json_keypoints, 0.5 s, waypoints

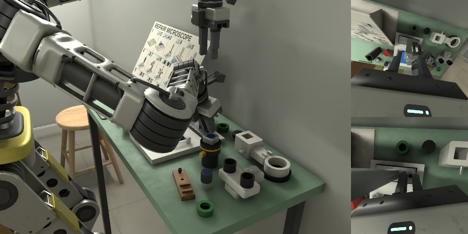R 489 -136 43, 41 17 -89, 37 -93 0, 14. L 505 -91 251, 0 0 -100, 8 -100 0, 40. Base. Camera 78 -847 484, 36 82 -44, 92 -40 -1
{"right": {"points": [439.7, -156.0, 150.5, 483.1, -120.2, 43.2, 495.7, -151.4, 43.2]}, "left": {"points": [505.5, -90.5, 370.6, 507.8, -120.4, 250.6, 502.8, -60.7, 250.6]}, "base": [0.0, 0.0, 0.000]}

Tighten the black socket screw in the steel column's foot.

{"right": {"points": [449.2, -171.8, 150.3, 477.8, -123.4, 43.0, 500.4, -148.4, 43.0]}, "left": {"points": [505.5, -90.6, 370.6, 507.8, -120.5, 250.7, 502.8, -60.8, 250.6]}, "base": [-0.1, 0.0, 0.000]}
